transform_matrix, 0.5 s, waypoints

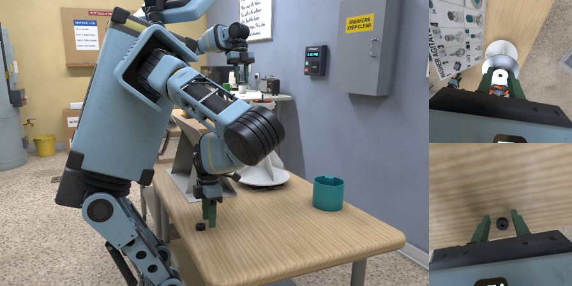R 177 -250 28, 0 0 -100, 0 -100 0, 45. L 487 190 416, 0 -17 -99, 100 0 0, 31. Base. Camera -125 -1123 494, 34 91 -24, 94 -35 -1
right matrix: 1.000 -0.002 -0.003 0.177 -0.002 -1.000 -0.002 -0.250 -0.003 0.002 -1.000 0.028; gripper: 0.045
left matrix: -0.001 1.000 -0.003 0.487 0.985 0.001 -0.170 0.190 -0.170 -0.004 -0.985 0.416; gripper: 0.031
base: 0.000 0.000 0.000

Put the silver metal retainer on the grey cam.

right matrix: 1.000 -0.002 -0.002 0.177 -0.002 -1.000 -0.002 -0.250 -0.002 0.002 -1.000 0.029
left matrix: -0.001 1.000 0.001 0.508 0.985 0.001 -0.173 0.063 -0.173 0.000 -0.985 0.413; gripper: 0.000
